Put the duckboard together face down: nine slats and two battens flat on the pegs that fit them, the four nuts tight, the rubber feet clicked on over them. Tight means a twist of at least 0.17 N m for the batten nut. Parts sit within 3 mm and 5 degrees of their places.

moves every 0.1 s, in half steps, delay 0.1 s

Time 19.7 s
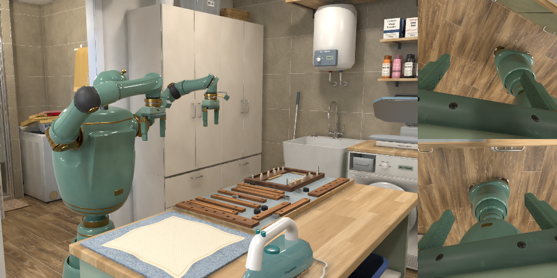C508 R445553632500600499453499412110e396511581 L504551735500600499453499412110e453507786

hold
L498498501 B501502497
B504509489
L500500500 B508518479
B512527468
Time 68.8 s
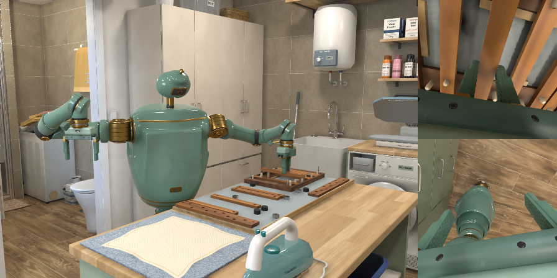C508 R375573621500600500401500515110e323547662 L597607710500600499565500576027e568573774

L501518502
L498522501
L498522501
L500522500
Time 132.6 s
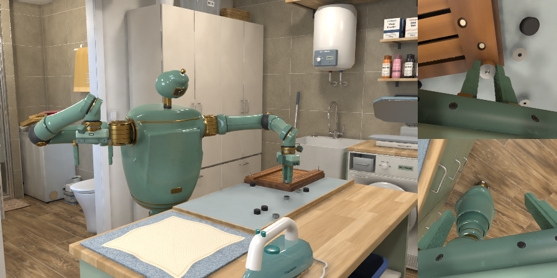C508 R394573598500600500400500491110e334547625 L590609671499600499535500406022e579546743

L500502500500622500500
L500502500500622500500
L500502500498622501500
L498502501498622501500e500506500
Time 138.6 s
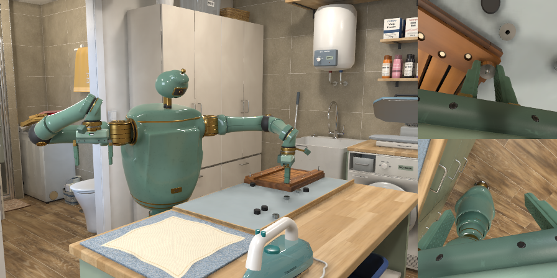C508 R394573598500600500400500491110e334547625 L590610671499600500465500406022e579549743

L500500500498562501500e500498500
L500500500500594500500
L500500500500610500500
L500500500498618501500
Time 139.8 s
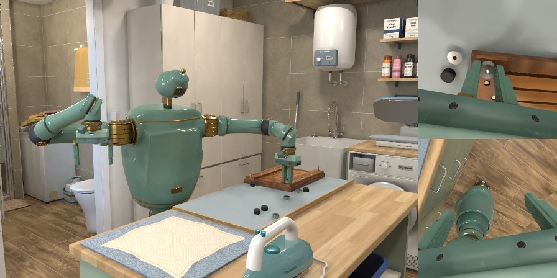C508 R394573598500600500400500491110e334547625 L590610671500600500441500581022e579554743

L498500501500620500500
L498500501501620502500
L498500501500622500500
L498500501500622500500
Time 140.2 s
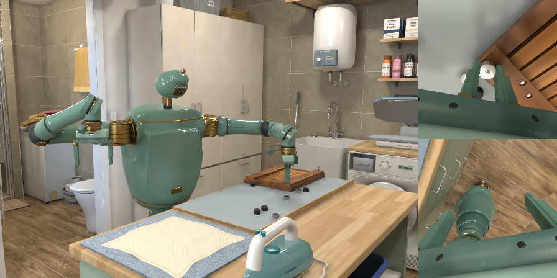C508 R394573598500600500400500491110e334547625 L590610671500600500525500597022e579556743

L498500501500620500500
L498500501500620500500
L498500501500620500500
L498500501500616500500e500504500
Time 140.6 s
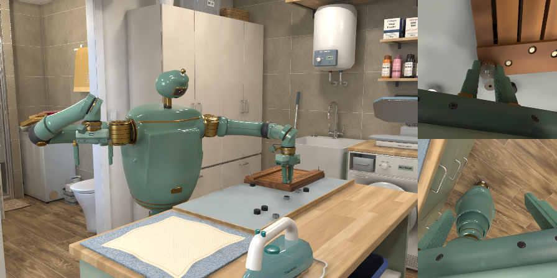C508 R394573598500600500400500491110e334547625 L590610671500600500591500542022e578558743

L498500501500608500500
L498500501500580500500
L498500501500540500500
hold
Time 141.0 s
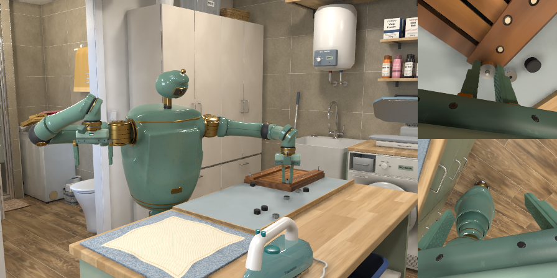C508 R394573598500600500400500491110e334547625 L590610671500600499595500469022e578560743

hold
L498500501500498500514
L499500503500498500511
hold
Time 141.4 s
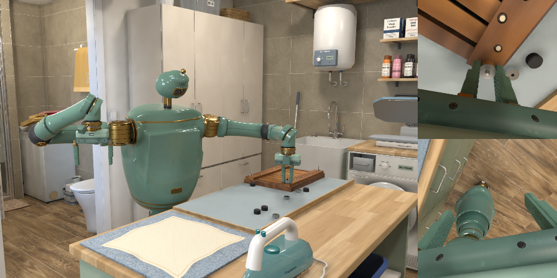C508 R394573598500600500400500491110e334547625 L590610671500600499593500464031e578560743

L500498500500500500500
L502498499500492500500
L500498500500450500500
L500498500500406500500
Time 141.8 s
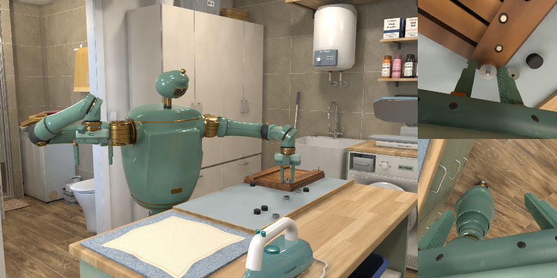C508 R394573598500600500400500491110e334547625 L590610671500600499594500466033e578560743

L500498500500384500500
L500498500500380500500
L499500503500380500500
L499500503500380500500
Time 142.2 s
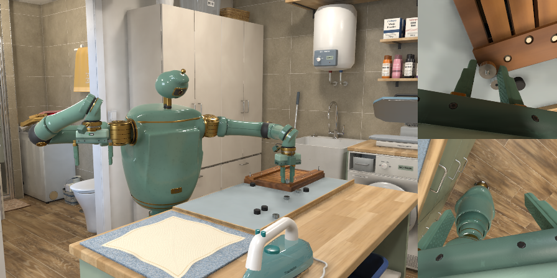C508 R394573598500600500400500491110e334547625 L590610671500600500591500541033e578558743

L500498500500380500500
L500498500500378500500
L500500500500378500500e501484502
L500500500500380500500
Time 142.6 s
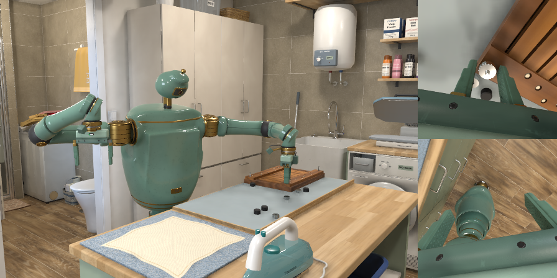C508 R394573598500600500400500491110e334547625 L590610671500600500526500597033e579556743

L500498500500380500500
L498498501500380500500
L499498503500380500500
L501500502501380502500
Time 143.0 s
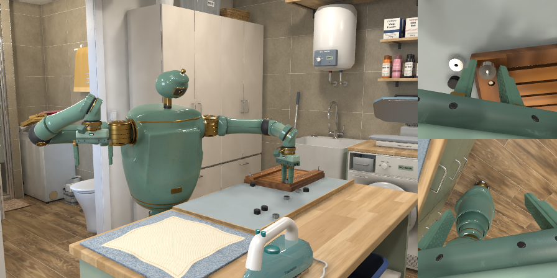C508 R394573598500600500400500491110e334547625 L590610671500600499442500581033e579553743

L500500500501380502500
L500500500500380500500
L500498500500378500500e500484500
L498498501500378500500
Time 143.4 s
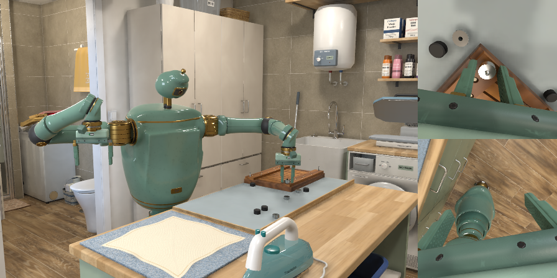C508 R394573598500600500400500491110e334547625 L590610671499600499400499506033e579552743

L498498501500380500500
L500500500500380500500
L500500500501380502500
L500498500501380502500
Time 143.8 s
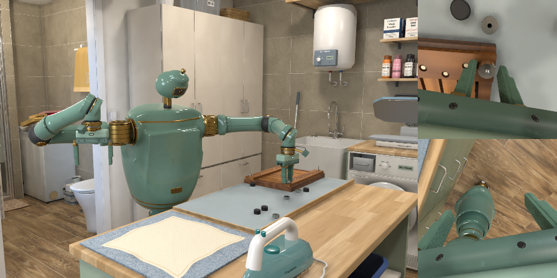C508 R394573598500600500400500491110e334547625 L590610671500600499432499426033e579549743

L501498502500380500500
L501498502500384500500
L498500501500408500500e500488500
L500500500500438500467
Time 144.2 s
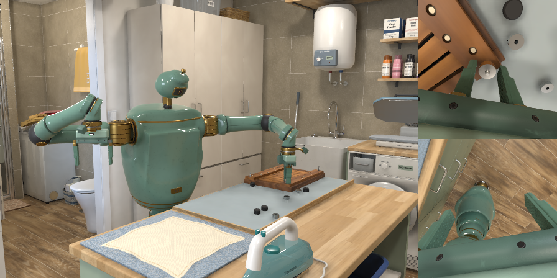C508 R394573598500600500400500491110e334547625 L590610671499600499513499401033e579548743

L500498500500470500500
L500498500500490500500
hold
L500498500500506500500
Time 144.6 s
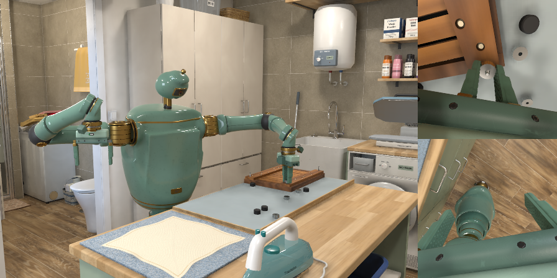C508 R394573598500600500400500491110e334547625 L590610671499600499541500409022e579546743

L500498500500534500500
L500498500500566500500
L500500500500594500500
L500500500500610500500
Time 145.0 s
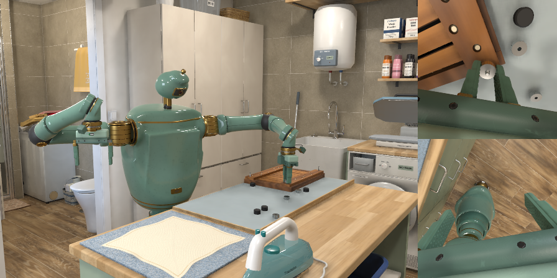C508 R394573598500600500400500491110e334547625 L590610671499600499525500403022e579547743

L500500500500618500500
L500498500498620501500
L500498500498620501500e500504500
L500498500498620501500
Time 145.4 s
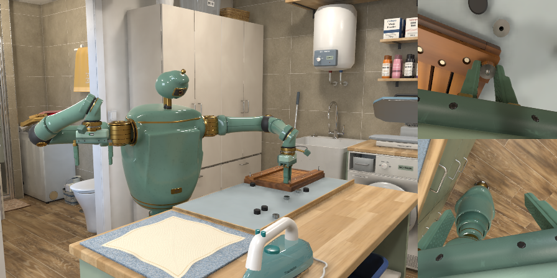C508 R394573598500600500400500491110e334547625 L590610671499600500438499421022e579550743

L500500500498622501500
L500500500498622501500
L500500500500620500500
L498500501500620500500
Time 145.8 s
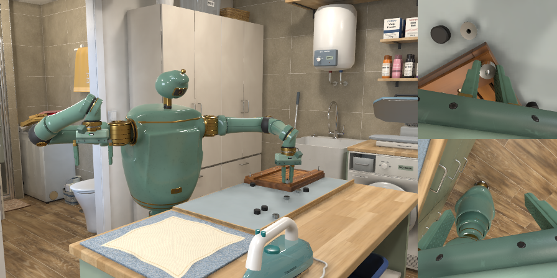C508 R394573598500600500400500491110e334547625 L590610671499600500400499498022e579551743

L498500501500620500500
L498500501500622500500
L498500501500622500500e500504500
L498500501498620501500
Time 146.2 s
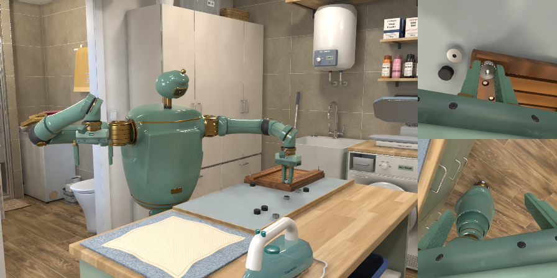C508 R394573598500600500400500491110e334547625 L590610671500600500435500576022e579554743

L498500501498620501500
L498500501500620500500
L498500501500620500500
L498500501500622500500
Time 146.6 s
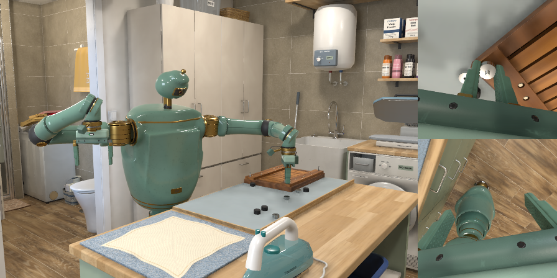C508 R394573598500600500400500491110e334547625 L590610671500600500518500598022e579555743

L498500501500622500500
L498500501500620500500
L498500501500620500500
L498500501500618500500e499504503
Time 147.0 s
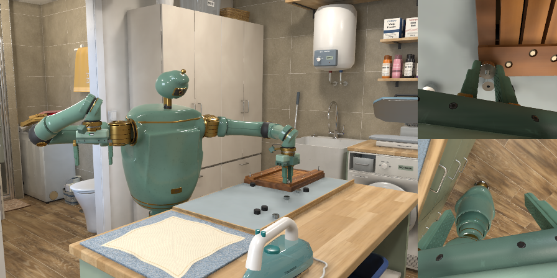C508 R394573598500600500400500491110e334547625 L590610671500600500582500557022e578558743

L499500503500604500500
L499500503500584500500
L499500503500548500500
L499500503500518500500
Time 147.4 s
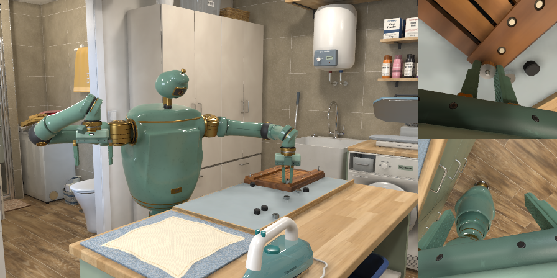C508 R394573598500600500400500491110e334547625 L590610671500600499597500475022e578559743

hold
hold
L499500503500498500514
L499500503500498500511
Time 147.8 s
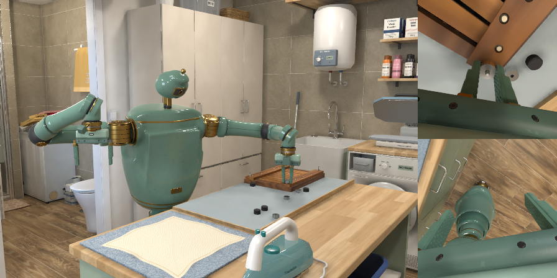C508 R394573598500600500400500491110e334547625 L590610671500600499594500467022e578560743

L500498500
hold
L500498500500492500500
L501498502500450500500
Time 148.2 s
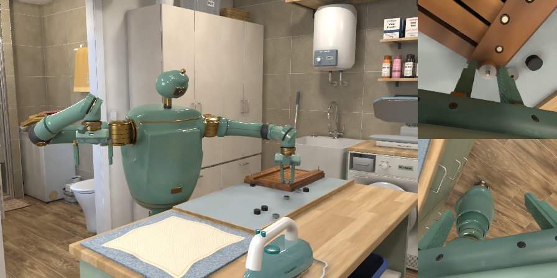C508 R394573598500600500400500491110e334547625 L590610671500600499595500467033e578560743

L501498502500406500500
L500498500500384500500
L500500500500380500500
L498500501500380500500
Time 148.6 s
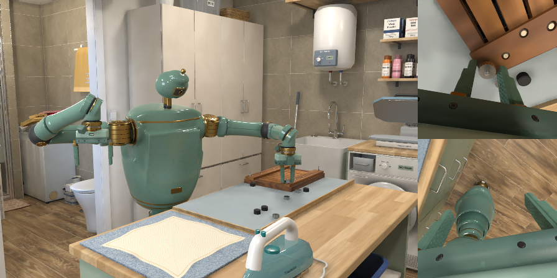C508 R394573598500600500400500491110e334547625 L590610671500600499599500513033e578558743

L498498501500380500500
L500498500500378500500
L500498500500378500500
L500500500500380500500e501484502
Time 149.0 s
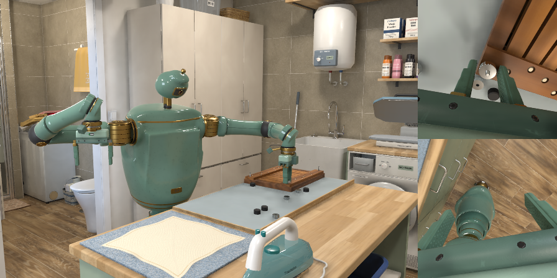C508 R394573598500600500400500491110e334547625 L590610671500600500543500590033e579556743

L498500501500380500500
L501498502500380500500
L499498503500380500500
L500498500500380500500
